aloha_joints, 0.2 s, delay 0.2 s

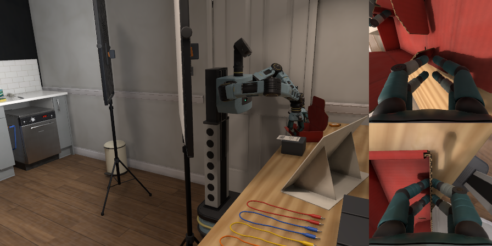R joints 101 10 -111 94 98 -69 -127, 426 26 864, 3 2 -100, -88 -47 -4, 0, tips 19 -6 130, 19 6 130, -19 7 130, -19 -6 130. L joints -38 113 0 114 -7 23 79, 441 253 853, 34 -65 -68, -32 60 -73, 7, tips 18 12 131, 19 -11 131, -19 -11 131, -19 11 131. Torso joints 654. Base. Camera 742 -1769 1392, -52 82 -25, 85 53 -4
[-0.658, 1.980, 0.007, 1.998, -0.131, 0.394, 1.378, 0.06, 0.018, 0.012, 0.131, 0.019, -0.011, 0.131, -0.019, -0.011, 0.131, -0.019, 0.011, 0.131, 1.758, 0.181, -1.938, 1.648, 1.706, -1.205, -2.216, 0.00, 0.019, -0.006, 0.130, 0.019, 0.006, 0.130, -0.019, 0.007, 0.130, -0.019, -0.006, 0.130, 0.654, 0.000, 0.000, 0.000]

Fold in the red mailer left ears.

[-0.738, 2.024, 0.096, 2.064, -0.105, 0.295, 1.398, 0.07, 0.018, 0.012, 0.131, 0.019, -0.013, 0.132, -0.019, -0.011, 0.131, -0.019, 0.012, 0.131, 1.758, 0.179, -1.938, 1.647, 1.706, -1.205, -2.212, 0.00, 0.019, 0.016, 0.117, 0.019, -0.030, 0.100, -0.019, -0.029, 0.102, -0.019, 0.028, 0.103, 0.654, 0.000, 0.000, 0.000]
